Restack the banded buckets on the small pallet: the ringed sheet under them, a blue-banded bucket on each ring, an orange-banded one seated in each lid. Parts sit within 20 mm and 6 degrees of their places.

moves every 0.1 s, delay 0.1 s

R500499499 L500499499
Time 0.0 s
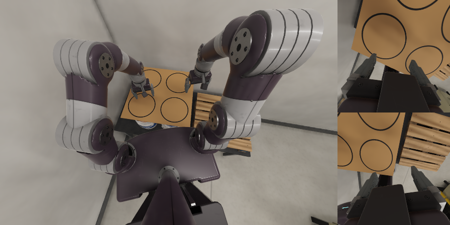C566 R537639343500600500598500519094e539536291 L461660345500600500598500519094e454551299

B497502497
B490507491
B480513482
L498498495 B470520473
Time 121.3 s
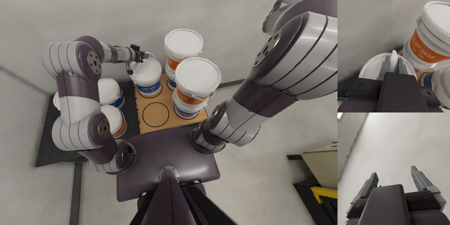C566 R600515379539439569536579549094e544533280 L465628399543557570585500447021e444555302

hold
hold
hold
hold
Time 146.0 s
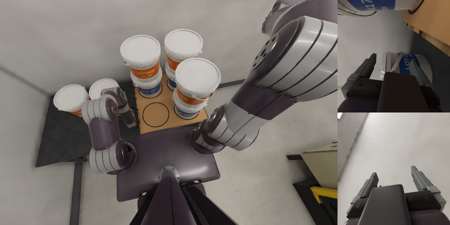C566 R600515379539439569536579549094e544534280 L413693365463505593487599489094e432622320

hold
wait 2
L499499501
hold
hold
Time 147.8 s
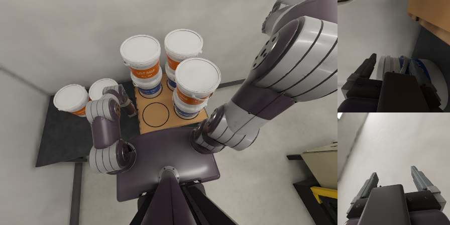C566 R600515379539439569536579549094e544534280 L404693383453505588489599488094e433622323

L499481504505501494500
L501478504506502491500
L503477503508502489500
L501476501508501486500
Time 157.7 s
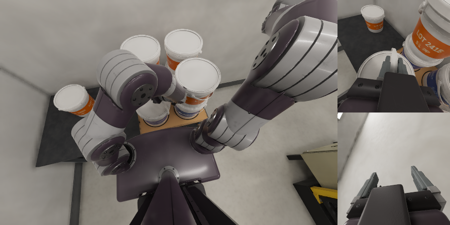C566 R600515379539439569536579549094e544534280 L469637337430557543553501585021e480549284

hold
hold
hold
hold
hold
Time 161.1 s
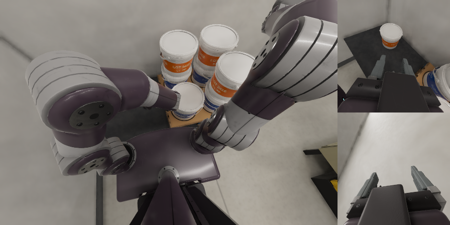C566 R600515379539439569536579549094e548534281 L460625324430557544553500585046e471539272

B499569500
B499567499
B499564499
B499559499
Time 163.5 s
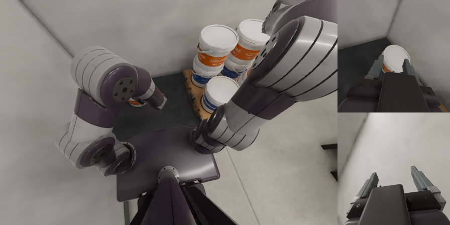C566 R600516379539439569536579549094e544534280 L446639344434546559553473580064e470547285

L468535524513501486507
L467531522513499485500
L466527520513499485508
L465523518513499485500
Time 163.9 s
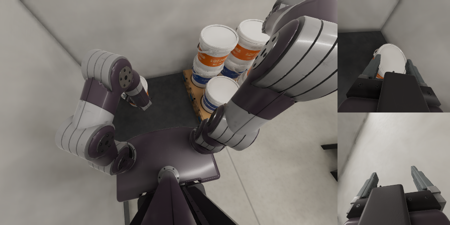C566 R600515379539439569536579549094e544534280 L433653354442546567544449573079e463558298

L462521516513499485509
L460521512513500485500
L459523509512501484506
L462526507511503483500
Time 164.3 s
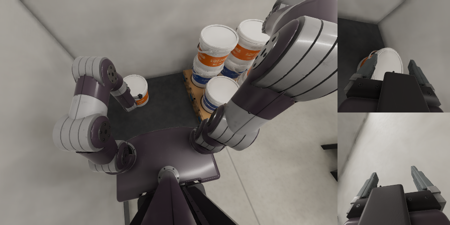C566 R600515379539439569536579549094e544534280 L417662361451545575530428562094e448567306

L466527506510505483500
L471527505510507484500
L474526506511508485500
L479522509511508486500
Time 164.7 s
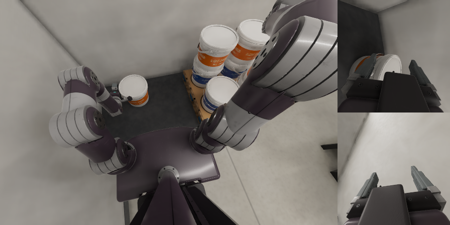C566 R600515379539439569536579549094e545534280 L403674365468542585516414549094e427579308

L482520511512509487500
L484517512513509488500
L486516512513509489500
L489515511514510489500
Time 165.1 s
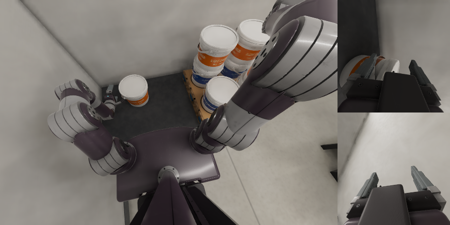C566 R600515379539439569536579549094e545534280 L396682370485531594504405532094e411595307

L491514509514511490500
L493514505513512491500
L496513502513512492500
L499513498513512492500
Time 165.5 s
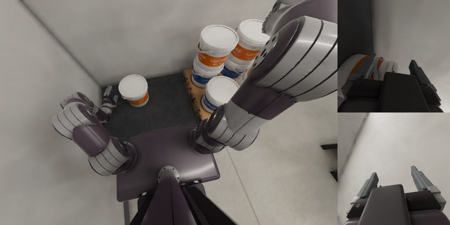C566 R600515379539439569536579549094e545534280 L392689374504513599494401513094e401612305

L501513495512514492500
L504514490510515493500
L506514486508514494500
L505509489505509496500
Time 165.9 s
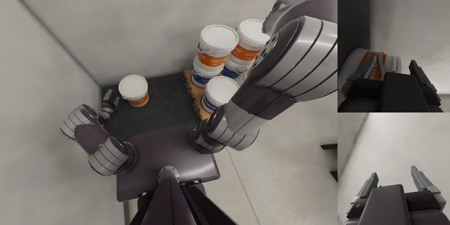C566 R600515379539439569536579549094e545534280 L393695372525495597484401499094e396631301

hold
hold
hold
L504498513500502500500
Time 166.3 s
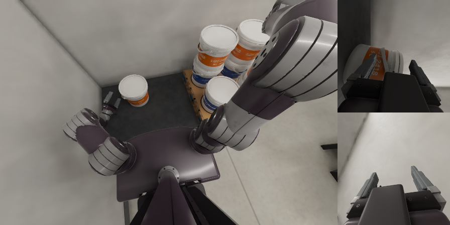C566 R600515379539439569536579549094e545534280 L394697370530492595481402497094e395638298

L508498525500504500500
L510498527500504500500
L511498522500503500500
L510498515
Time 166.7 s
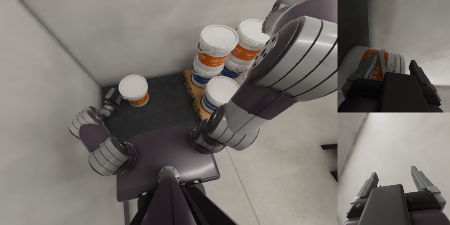C566 R600515379539439569536579549094e545534280 L397696379535491593481402498094e398640302

L508498509500501500500
L507499503
L506497501500501501500
L504492502499501503500
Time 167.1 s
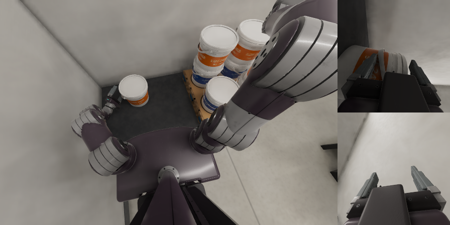C566 R600515379539439569536579549094e545534280 L400696383536491593481402498094e400640305

L502486505499501505500
L501484510499501506500
L501485513499502507500
L501486514500502507500
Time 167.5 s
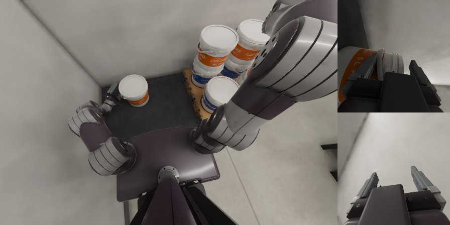C566 R600515379539439569536579549094e545534280 L401691386538496592488401500094e400634307

L501485515500502508500
L502483515501502510500
L504481514502501512500
L505480511503501512500
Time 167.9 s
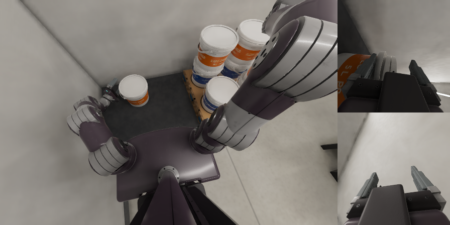C566 R600515379539439569536579549094e545534280 L402684393541500591502400499094e401628310

L506479508504502513500
L506478504507502515500
L506477499509502516500
L507477494510503516500
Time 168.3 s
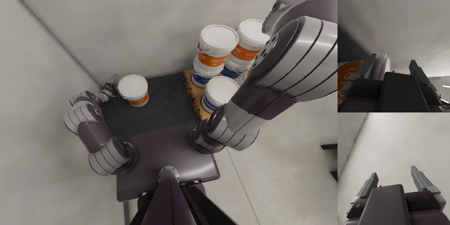C566 R600515379539439569536579549094e545534280 L404676396542501591522403491094e402619312

L508479492510503516500
L509481491510505515500
L511482492509507515500
L512485492507509515500
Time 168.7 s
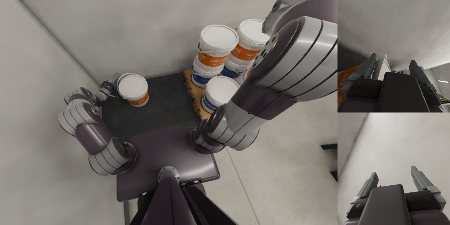C566 R600515379539439569536579549094e545534280 L408668393547499588543413476094e403612311

L512486492505509516496
L512489492503509516500
L512491493502509517490
L512493493502508517500
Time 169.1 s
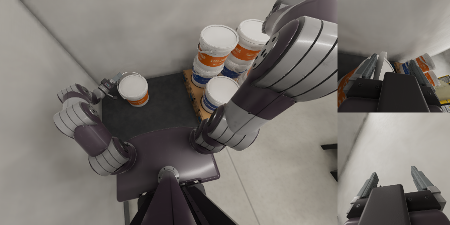C566 R600515379539439569536579549094e545534280 L413663390557506582558427465080e403605310

L512493493502507518492
L512494493501507518500
L511494493501507518490
L512495493501506518500
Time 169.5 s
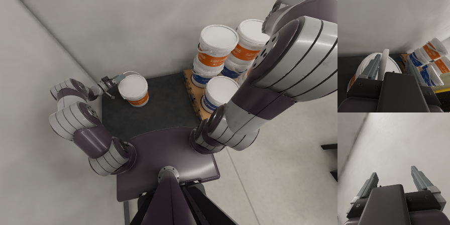C566 R600515379539439569536579549094e545534280 L417660387562520576571445456062e406596309

L512496493501505518492
L512497492500504518500
L512498492500504518492
L514498491500504519500
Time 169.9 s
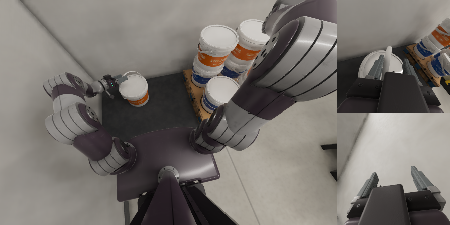C566 R600515379539439569536579549094e545534280 L422659384559536572580466451046e411586307

L514498491500503519500
L515498490499502519500
L514499491499501518500
L510499495499501515500
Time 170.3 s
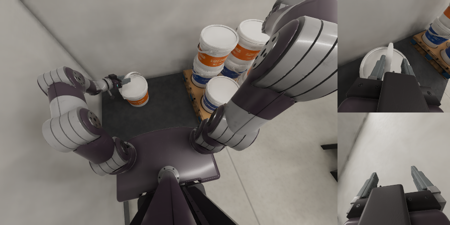C566 R600515379539439569536579549094e545534280 L428659380550551570585490448046e418576303

L505500502500501510500
L505502513500500505500
L508504522
L513508525
